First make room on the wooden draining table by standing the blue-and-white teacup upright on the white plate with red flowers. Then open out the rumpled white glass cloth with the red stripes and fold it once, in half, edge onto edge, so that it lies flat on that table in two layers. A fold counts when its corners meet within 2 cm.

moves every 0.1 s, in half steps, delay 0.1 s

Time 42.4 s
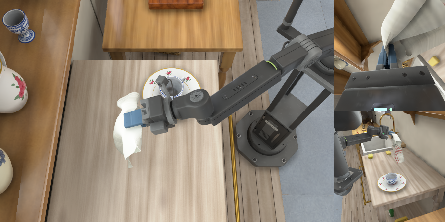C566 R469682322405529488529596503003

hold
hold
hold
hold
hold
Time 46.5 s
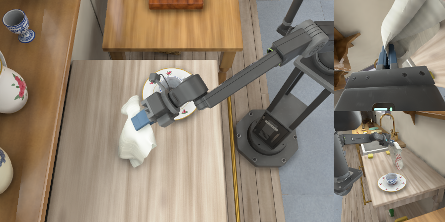C566 R474699326419546464542589519003

R524514496505504488500
R523514494505506488500
R521516495505506488500
R522518497505508488500
R522518497503508489500
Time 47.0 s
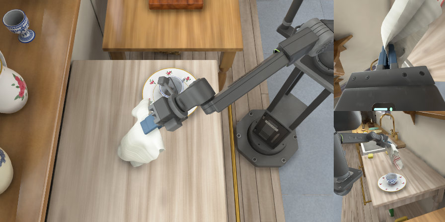C566 R480702324423556469552583521003

R524518496503508489500
R524520496503508489500
R524520496503508489500
R522522499503508489500
R522522499505508488500
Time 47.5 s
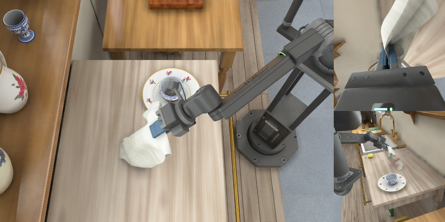C566 R486708324427564476562576519003

R524524496503508489500
R524526496503508487500
R522526499503508487500
R522526499503508489500
R524526498503508489500
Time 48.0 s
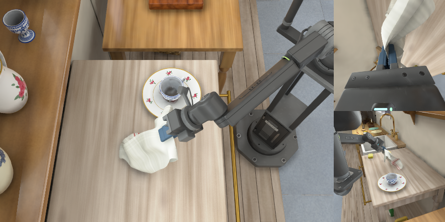C566 R492714323433573484571569517003

R524526498503510489500
R522526499502510489500
R514518499500506492500
hold
R500500500
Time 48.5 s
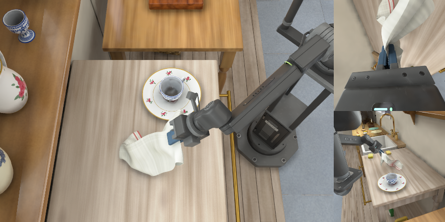C566 R498720323439579490578562512003

hold
hold
hold
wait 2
R512510499501502498500
R523522501501504494500
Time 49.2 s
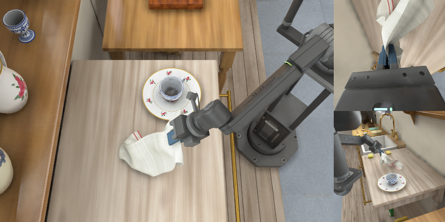C566 R498720323439579490578561512003

R527526500502506491500
R527526500502506491500
R529526499502504491500
R527526500500504492500
R527526500500506492500
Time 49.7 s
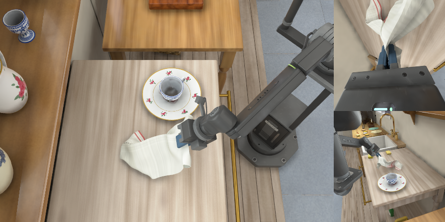C566 R505727323445583494583555510003

R527526500500506492500
R527526500502504491500
R525524500500504492500
R525524500500504492500
R523524501500504492500
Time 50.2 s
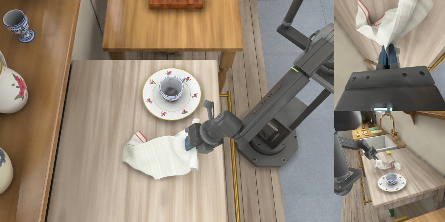C566 R512734323451587496587549506003

R525526500502504491500
R525526500502504491500
R525524500500504492500
R523524501500504492500
R523522501500504492500
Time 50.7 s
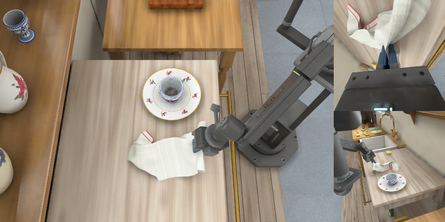C566 R518741323457590499590543503003

R523524501500504492500
R523524501500502492500
R523524501500502492500
R523522503500502492500
R523522503500504492500
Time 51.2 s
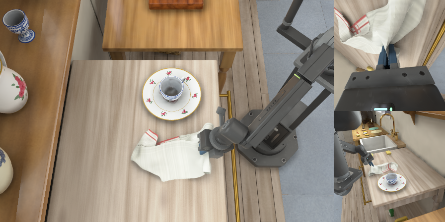C566 R524747323464593500593536500003

R521522501500504492500
R518522500500502492500
R513514501
R504506501
hold
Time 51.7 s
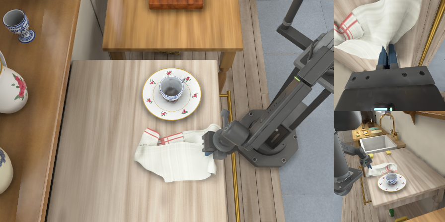C566 R529751323469595500595531499003

hold
R500500500
R502496500
R506482501
R510466500500500502500
R512458499
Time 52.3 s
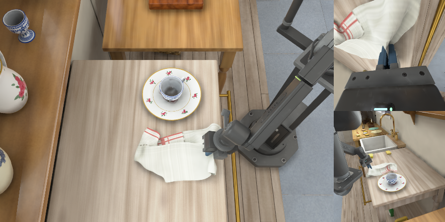C566 R529750323469595500595531499003

R515458501500500502500
R516458500
R516458500500500502500
R518458500
R518458500500500502500
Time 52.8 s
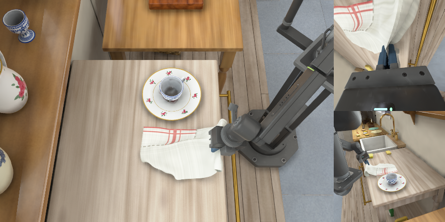C566 R533739323467595501595533499003

R518458500
R518458500
R520456499500500502500
R523454501
R527454500
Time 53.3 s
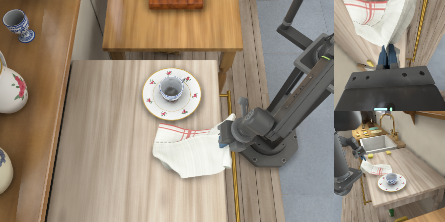C566 R538728323466594501594534499003

R529454499499502502500
R529452499
R529452501
R531454501
R533456500500500502500
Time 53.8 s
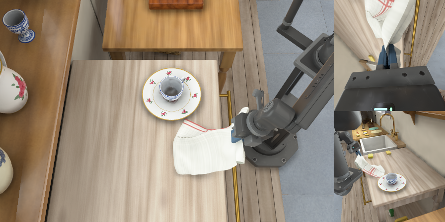C566 R545715323464593500593536498003

R531458499
R529460499
R527464500500500502500
R525468500
R525470500
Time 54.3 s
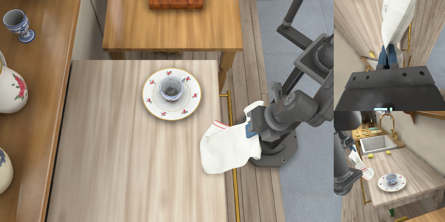C566 R553704323463593501593537498003

R527468500500500502500
R527470500
R524472498500500502500
R522478499500500502500
R520482499
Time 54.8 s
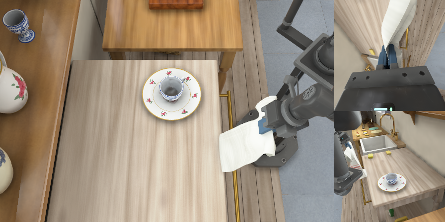C566 R560696323461592501592539498003

R516488500500500502500
R513494501499500502500
R508500500499500502500
R508508500
R506516501
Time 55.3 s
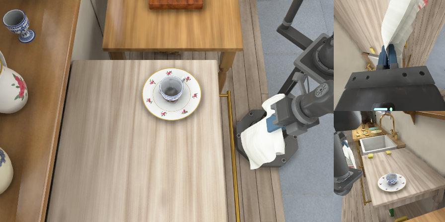C566 R564694323459591500591541498003

R506520499500500502500
R504526499
R502530500
R500520500
hold
